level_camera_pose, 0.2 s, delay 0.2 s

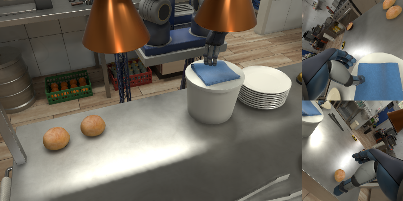R -154 351 856, 0 100 0, 32 0 -95, 81, tips 13 -10 103, 18 89 104, 3 90 105, -11 90 102. L 185 432 777, 0 100 0, 45 0 89, 39, tips 12 -14 105, 18 -65 105, 3 -65 105, -10 -66 102. Camera 677, -2 61 79, 100 3 0
R462588464500600500532500405081t500500500i500500500m500500500r500500500 L546608444500600500545500589039t500500500i500500500m500500500r500500500

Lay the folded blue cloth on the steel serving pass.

L546614443500600500545500589039
